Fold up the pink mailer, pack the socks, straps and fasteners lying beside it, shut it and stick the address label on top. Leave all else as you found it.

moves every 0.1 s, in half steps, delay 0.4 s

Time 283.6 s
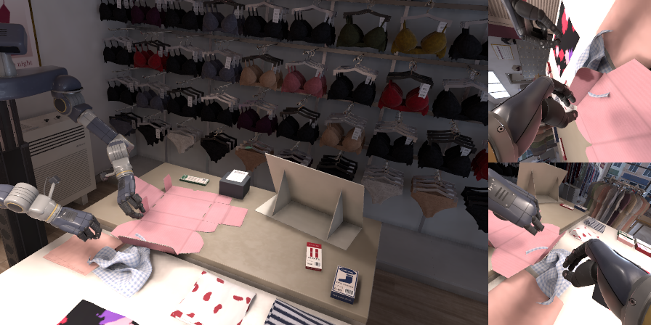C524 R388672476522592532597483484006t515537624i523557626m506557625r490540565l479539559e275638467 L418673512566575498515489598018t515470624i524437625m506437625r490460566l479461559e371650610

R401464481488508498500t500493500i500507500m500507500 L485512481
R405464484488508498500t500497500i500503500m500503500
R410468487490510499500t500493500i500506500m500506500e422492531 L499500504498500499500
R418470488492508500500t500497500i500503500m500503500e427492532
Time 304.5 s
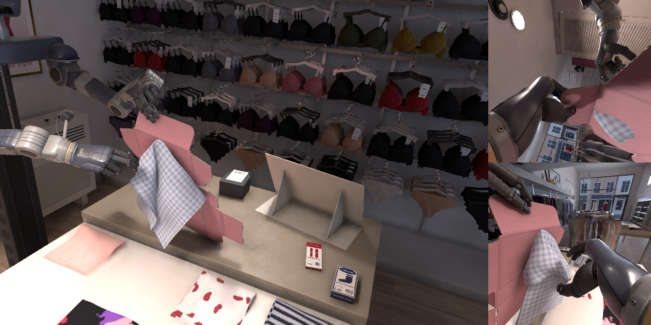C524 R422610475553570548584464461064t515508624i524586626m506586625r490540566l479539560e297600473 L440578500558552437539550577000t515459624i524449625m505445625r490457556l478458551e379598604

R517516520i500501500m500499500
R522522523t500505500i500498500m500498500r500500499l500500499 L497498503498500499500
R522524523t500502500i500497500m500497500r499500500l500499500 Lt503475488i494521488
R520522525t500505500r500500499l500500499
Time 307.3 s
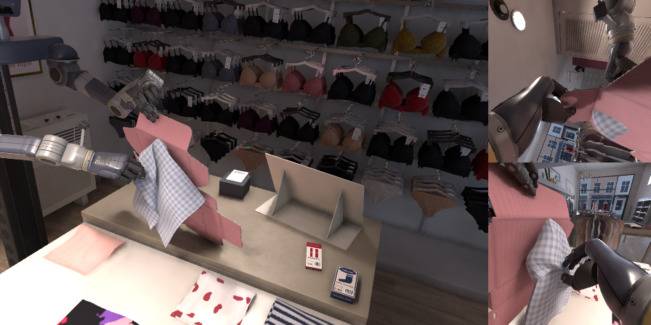C524 R429618481553570548584463461011t515531625i524556626m506558626r490540566l478539560e304603478 L440578500558552437539551577000t514460624i524450625m505445625r490457556l478458551e379599604

Rm500494499
Rt501515495i497492497m499493496r500500499l501500499
Rt503526490i495487495m498488493r500500497l501500497
Rt504535484i494482492m498484490
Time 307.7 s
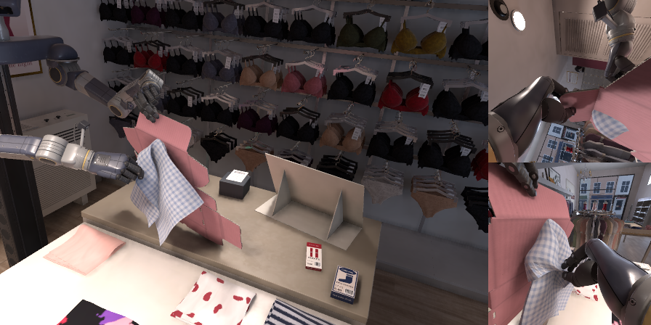C524 R429618481553570548584463461002t515535626i525551626m507553626r490540566l478539560e304603478 L440578499558552437539551577000t515460624i524450625m505445625r490457556l478458551e379599604

Rr500500497l501500497
Rr500500497l501500497
Rr500500497
Rr500500497l500500498
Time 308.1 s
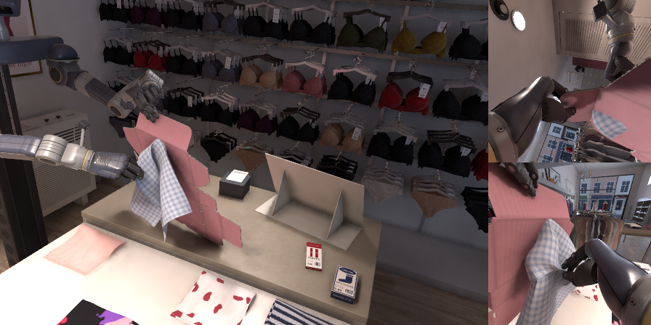C524 R429618481553570548584463461000t514536625i523551626m505552626r490540564l479539558e304603478 L440578500558552437539551577000t515460624i524450625m505445625r490457556l478458551e379599604

Rr500500497l500500498
Rl500500498
Rr500501498l500501498
hold
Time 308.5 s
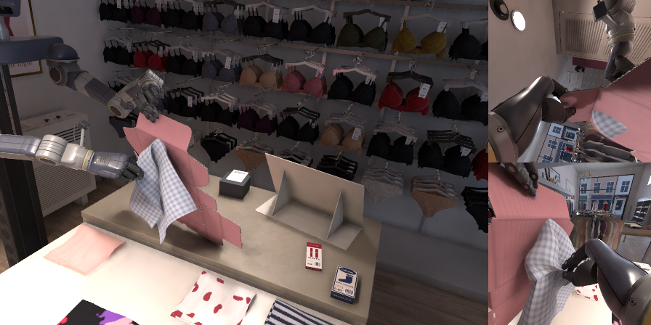C524 R429618481553570548584463461000t514536625i523551626m506552626r490540561l480539555e304603478 L440578500558552437539551577000t515460624i524450625m505445625r490457556l478458551e379599604

Rr500501499l500501499
Rr499501499l500501499
hold
Rr500501499l500501499
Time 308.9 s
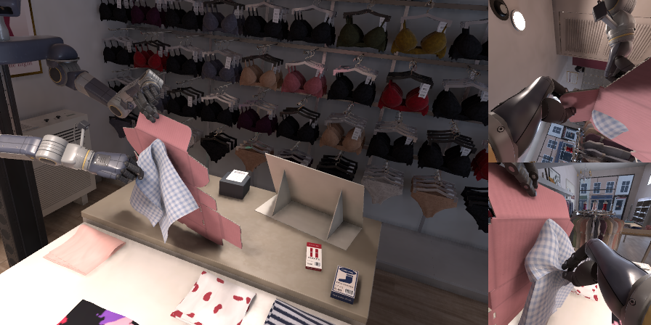C524 R429618481553570548584463461000t514536625i523551626m506552626r490540558l479540552e304603478 L440578500558552437539551577000t515460624i524450625m505445625r490457556l478458551e379599604

Rr500501499
hold
Rr500502499
hold
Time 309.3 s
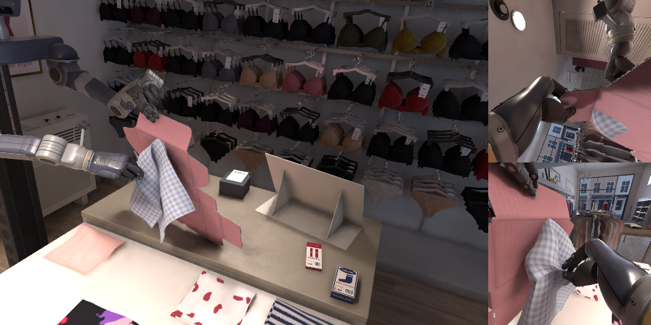C524 R429618481553570548584463461000t514536625i523551626m506552626r490541557l478541551e304603478 L440578500558552437539551577000t515460624i524450625m505445625r490457556l478458551e379599604

hold
hold
Lt506473488
R496494501 L498500506498500501500
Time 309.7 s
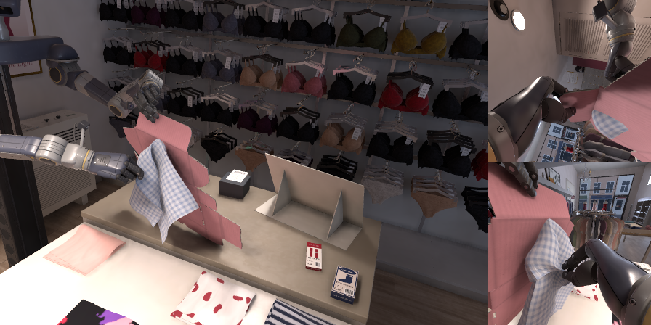C524 R429618481553570548584463461000t514536625i523551626m506552626r490543556l478542551e304603478 L440578500558552437539551577000t515460624i524450625m505445625r490457556l478458551e379599604

R493484489496500501500 L501502511489500507500
R490472478493502502500e500472487 L504506516480500511500
R491466474491504503500 L507510519475500513500
R493464475491504503500 L507512517474500515500
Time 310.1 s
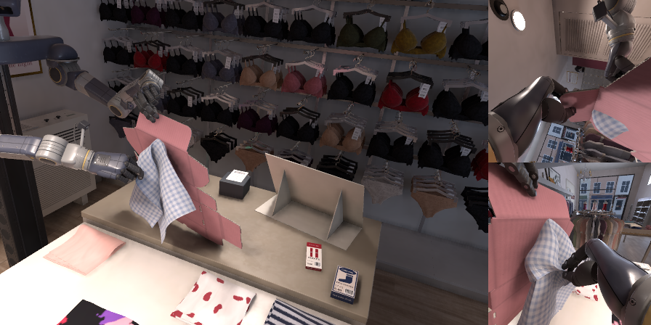C524 R429618481553570548584463461000t514536625i523551626m506552626r490543556l478542551e304603478 L440578500558552437539551577000t515460624i524450625m505445625r490457556l478458551e379599604

R494464477493504504500 L505510516477500514500
R494462479493504504500 L506512514477500514500
R495462484493504504500 L506514514474500515500
R494460486493504504500 L504516514474500515500
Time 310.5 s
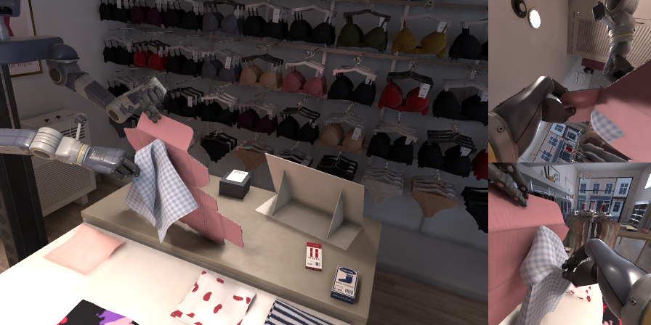C524 R428612476552573543584463461000t514536625i523551626m506552626r490543556l478542551e303599475 L441579502553546429534565568000t515460624i524450625m505445625r490457556l478458551e377605605

R495458488493502504500 L507520512477500514500
R495458488491502503500 L507522511477500514500
R497458491493504502500 L505520510477500514500
R496462493495504503500 L502514507480500511500
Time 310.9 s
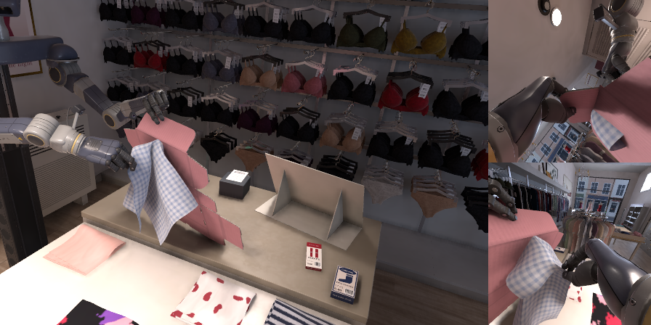C524 R427605471551577538584463461000t514536625i523551626m506552626r490543556l478542551e303592474 L442582504548538421526580554000t515459624i524449625m505445625r490457556l478458551e372612604

R497476497496502501500 L500506506t506474487m500511494
L496500505498500501500
hold
hold
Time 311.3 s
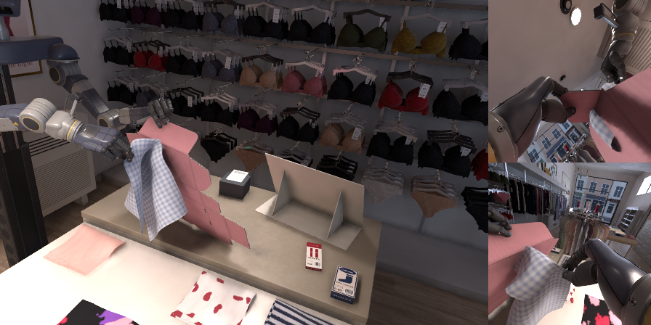C524 R427596468550580532584463461000t514536625i523551626m506552626r490543556l478542551e304585473 L444585506545529415517590539000t514459624i524450625m505444625r490457556l478458551e367618601

hold
hold
hold
hold
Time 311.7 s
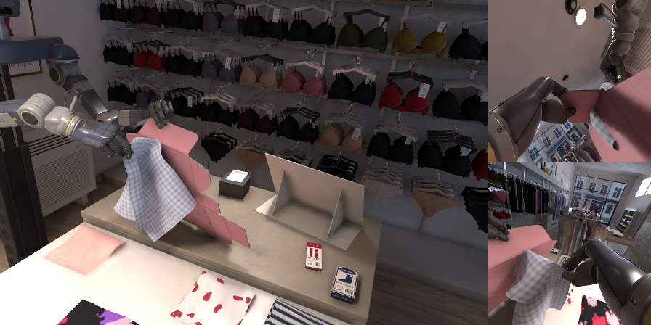C524 R426594467550581531584463461000t514536625i523551626m506552626r490543556l478542551e304583472 L444586506545527415516592537000t515459624i524450625m506444625r490457556l478458551e366619600

hold
hold
hold
hold
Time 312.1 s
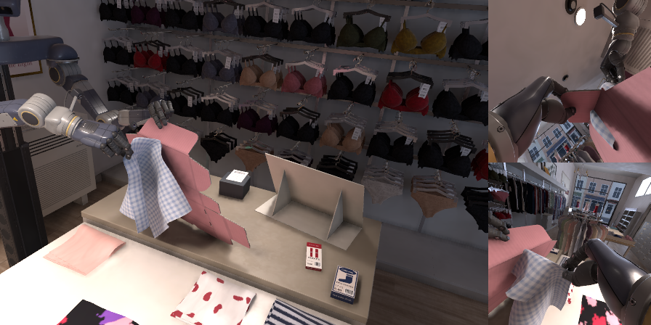C524 R427594467550581531584463461000t514536625i523551626m506552626r490543556l478542551e304583472 L444586506545527415516591537000t515459624i524450625m506444625r490457556l478458551e366619600

hold
hold
hold
hold
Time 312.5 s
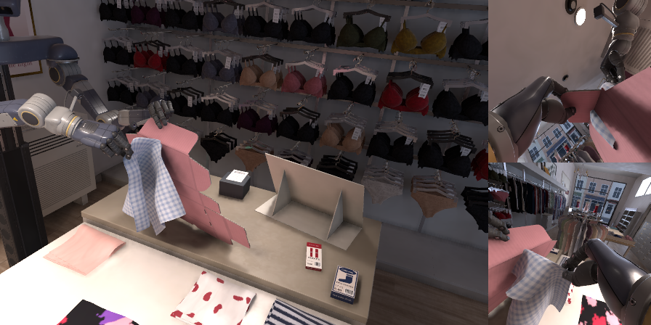C524 R427594467550581531584463461000t514536625i523551626m506552626r490543556l478542551e304583472 L444586506545527415516591537000t515459624i524450625m506444625r490457556l478458551e366619600

hold
Lt507474488
hold
hold
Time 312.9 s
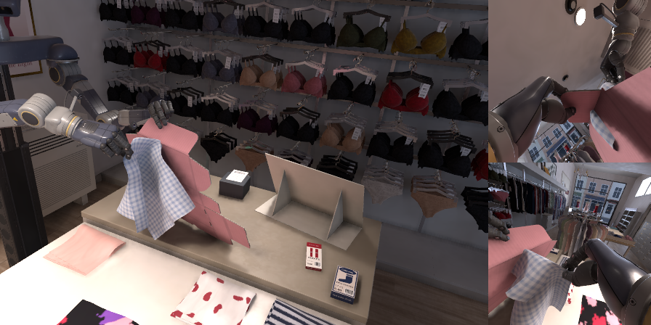C524 R427594467550581531584463461000t514536625i523551626m506552626r490543556l478542551e304583472 L444586506545527415516591537000t515459624i524450625m506444625r490457556l478458551e366619600

hold
hold
hold
hold
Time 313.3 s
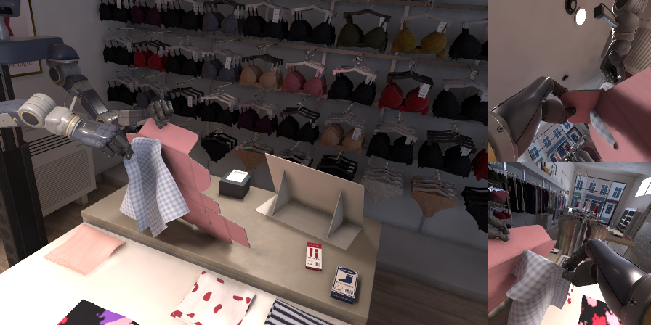C524 R427594467550581531584463461000t514536625i523551626m506552626r490543556l478542551e304583472 L444586506545527415516591537000t515459624i524450625m506444625r490457556l478458551e366619600

hold
hold
hold
hold
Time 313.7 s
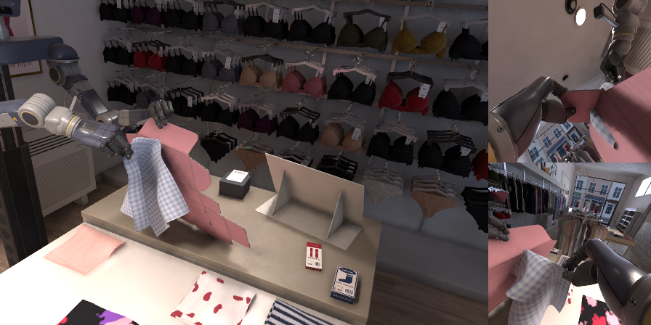C524 R427594467550581531584463461000t514536625i523551626m506552626r490543556l478542551e304583472 L444586506545527415516591537000t515459624i524450625m506444625r490457556l478458551e366619600

hold
hold
R498498501
R495496496
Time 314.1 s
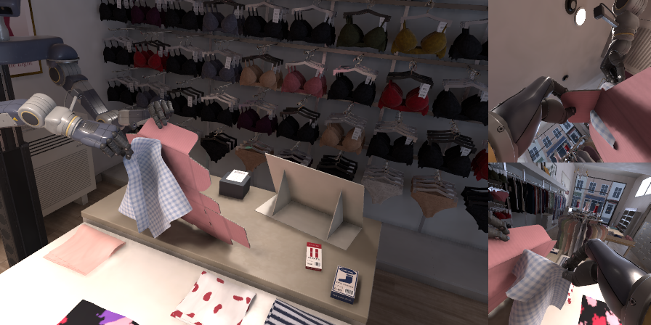C524 R427594467550581531584463461000t514536625i523551626m506552626r490543556l478542551e304583472 L444586506545527415516591537000t515459624i524450625m506444625r490457556l478458551e366619600

R492496491
R491496487
R491496487
R489496488e502494499 Lt508473487
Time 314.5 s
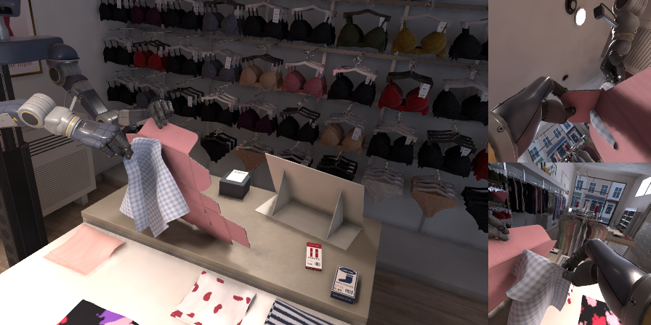C524 R427594467550581531584463461000t514536625i523551626m506552626r490543556l478542551e304583472 L444586506545527415516591537000t515459624i524450625m506444625r490457556l478458551e366619600

R489496488e501492498 L499498504
R489494488500500500500
R489496488
hold
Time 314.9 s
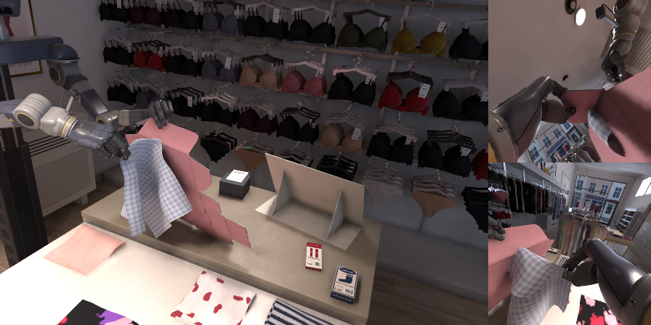C524 R425594464550581531584463461000t514536625i523551626m506551625r490543556l478542551e304584472 L444586506545527415516591537000t515459624i524450625m506444625r490457556l478458551e366619600

R495498496 L500498506
hold
hold
hold
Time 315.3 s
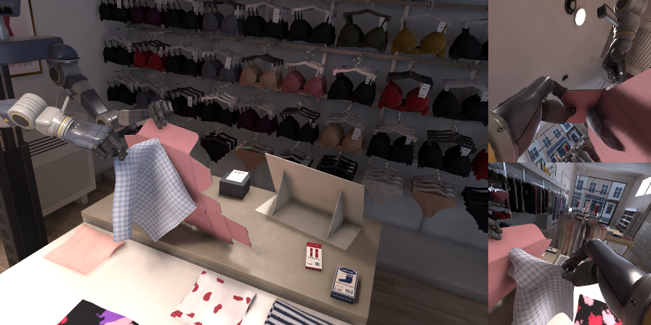C524 R424593461550581531584463461000t515536626i523550626m506550625r490543556l478542551e303583471 L444586506545527415516591537000t515459624i524449625m506444625r490457556l478458551e366619600

hold
hold
hold
hold
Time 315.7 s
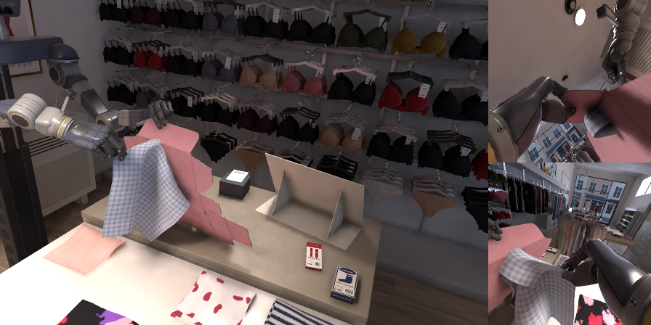C524 R424593461550581531584463461000t515536626i524550626m506550625r490543556l478542551e303583472 L444586505545527415516591537000t515459624i524449625m506444625r490457556l478458551e366619600

hold
hold
hold
hold
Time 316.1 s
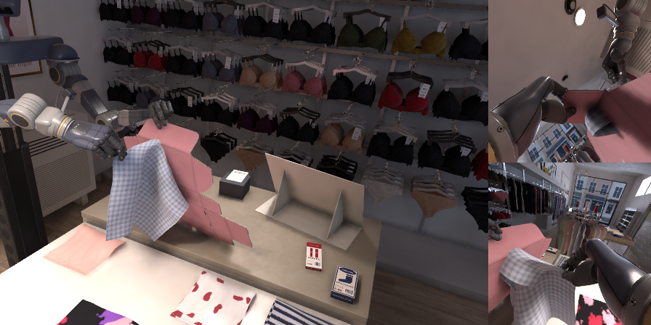C524 R424593461550581531584463461000t515536626i524550626m506550625r490543556l478542551e303583472 L444586505545527415516591537000t515459624i524449625m506444625r490457556l478458551e366619600

hold
hold
hold
hold
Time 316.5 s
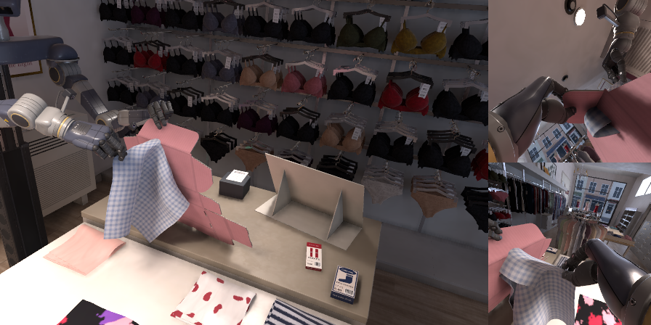C524 R424593461550581531584463461000t515536626i524550626m506550625r490543556l478542551e303583472 L444586505545527415516591537000t515459624i524449625m506444625r490457556l478458551e366619600

hold
hold
hold
hold
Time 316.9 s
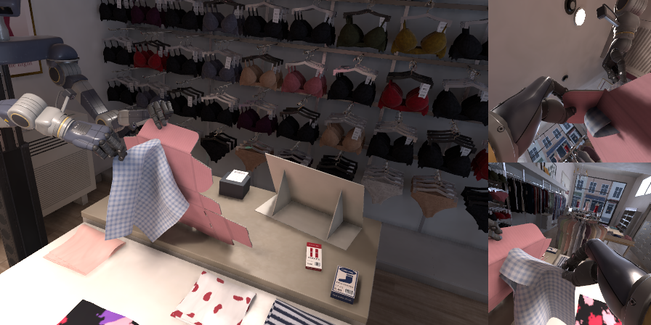C524 R424593461550581531584463461000t515536626i524550626m506550625r490543556l478542551e303583472 L444586505545527415516591537000t515459624i524449625m506444625r490457556l478458551e366619600

hold
hold
hold
hold
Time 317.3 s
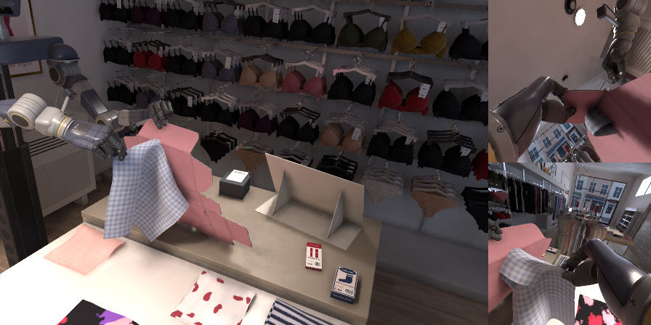C524 R424593461550581531584463461000t515536626i524550626m506550625r490543556l478542551e303583472 L444586505545527415516591537000t515459624i524449625m506444625r490457556l478458551e366619600

hold
hold
hold
hold
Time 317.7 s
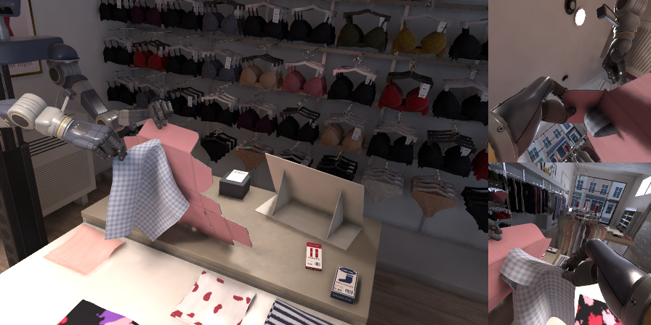C524 R424593461550581531584463461000t515536626i524550626m506550625r490543556l478542551e303583472 L444586505545527415516591537000t515459624i524449625m506444625r490457556l478458551e366619600

hold
hold
hold
hold
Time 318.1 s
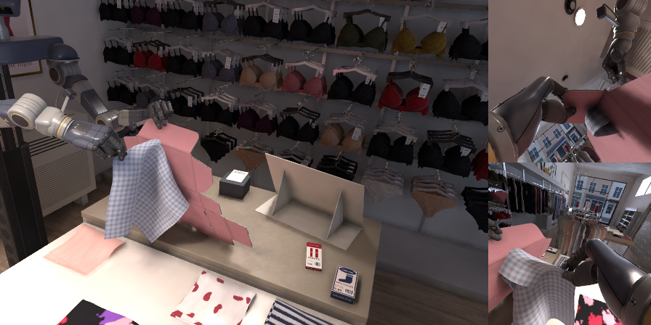C524 R424593461550581531584463461000t515536626i524550626m506550625r490543556l478542551e303583472 L444586505545527415516591537000t515459624i524449625m506444625r490457556l478458551e366619600

hold
hold
hold
hold
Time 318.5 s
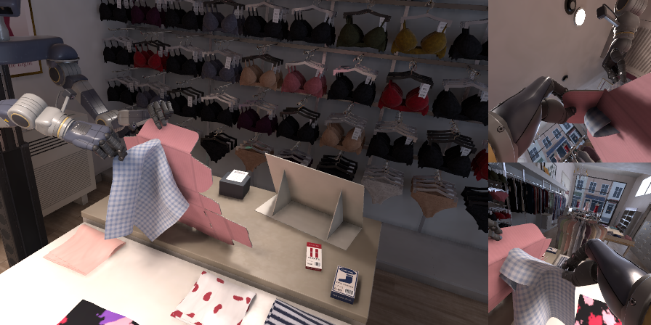C524 R424593461550581531584463461000t515536626i524550626m506550625r490543556l478542551e303583472 L444586505545527415516591537000t515459624i524449625m506444625r490457556l478458551e366619600

hold
hold
hold
hold
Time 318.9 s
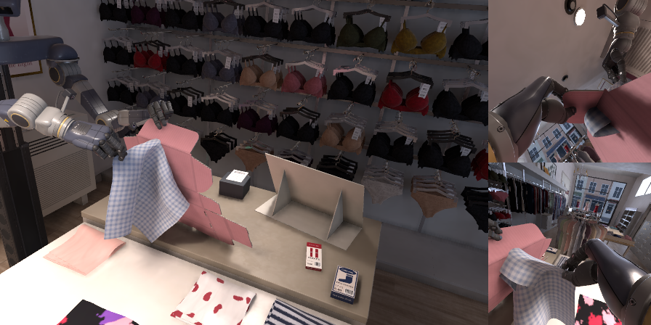C524 R424593461550581531584463461000t515536626i524550626m506550625r490543556l478542551e303583472 L444586505544527415516591537000t515459624i524449625m506444625r490457556l478458551e366619600

hold
hold
Li495519490m499512494
hold
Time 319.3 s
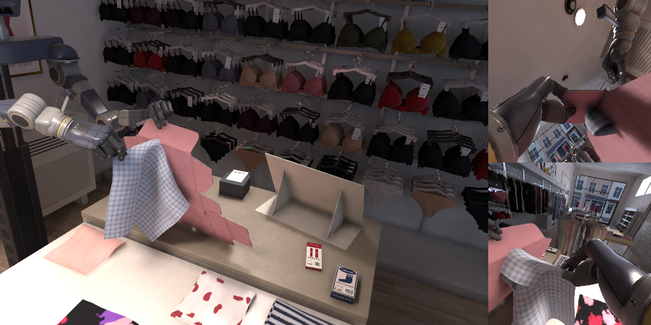C524 R424593461550581531584463461000t515536626i524550626m506550625r490543556l478542551e303583472 L444586505544527415516591537000t515459624i524449625m506444625r490457556l478458551e366619600

hold
hold
Li496518491
hold
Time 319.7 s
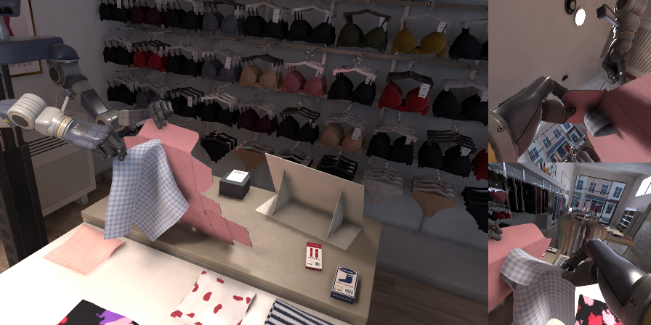C524 R424593461550581531584463461000t515536626i524550626m506550625r490543556l478542551e303583472 L444586505544527415516591537000t515459624i523449625m506444625r490457556l478458551e366619600

hold
Li494520489
hold
hold
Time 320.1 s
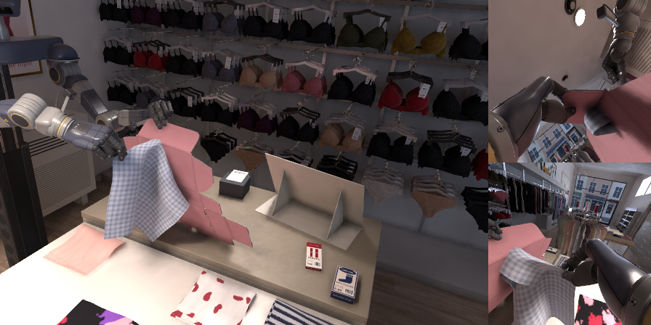C524 R424593461550581531584463461000t515536626i524550626m506550625r490543556l478542551e303583472 L444586505544527415516591537000t515459624i524449625m506444625r490457556l478458551e366619600

Li496519490
hold
hold
Li497518491
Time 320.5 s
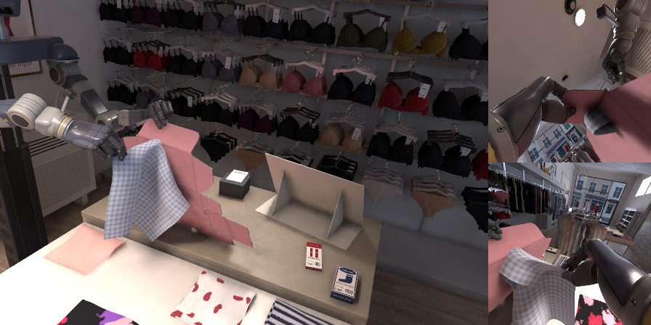C524 R424593461550581531584463461000t515536626i524550626m506550625r490543556l478542551e303583472 L444586505544527415516591537000t515459624i523449625m506444625r490457556l478458551e366619600

hold
hold
hold
hold
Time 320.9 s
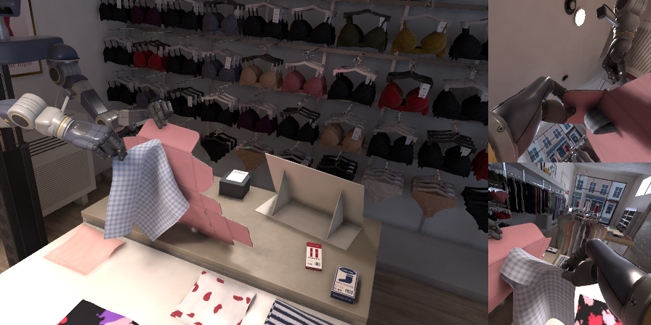C524 R424593461550581531584463461000t515536626i524550626m506550625r490543556l478542551e303583472 L444586505544527415516591537000t515459624i522449625m506444625r490457556l478458551e366619600

hold
hold
hold
hold
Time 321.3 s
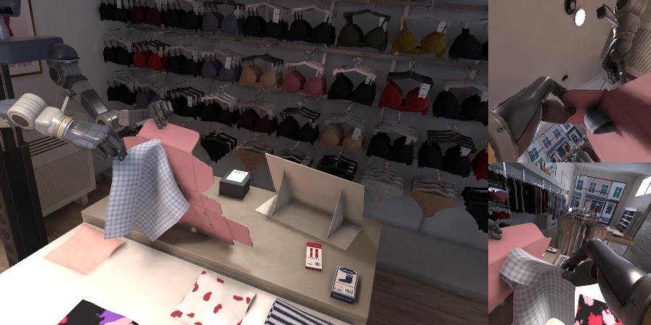C524 R424593461550581531584463461000t515536626i524550626m506550625r490543556l478542551e303583472 L444586505544527415516591537000t515459624i522449625m506444625r490457556l478458551e366619600

hold
hold
hold
hold
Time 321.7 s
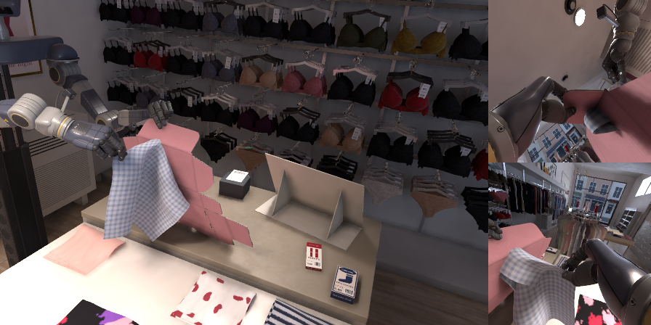C524 R424593461550581531584463461000t515536626i524550626m506550625r490543556l478542551e303583472 L444586505544527415516591537000t515459624i522449625m506444625r490457556l478458551e366619600

hold
hold
hold
hold
